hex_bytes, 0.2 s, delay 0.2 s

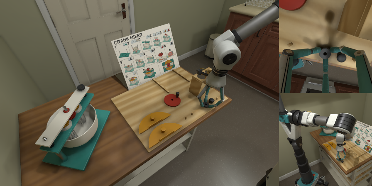R 318 591 506, 0 100 0, 96 0 29, 25, tips 0 -20 199, 16 10 199, -16 9 199. Base. Camera 616, -3 70 72, 100 5 0

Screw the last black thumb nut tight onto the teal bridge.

8067FB6037FC7FC7F1F0F800800800800800800800800800800800800
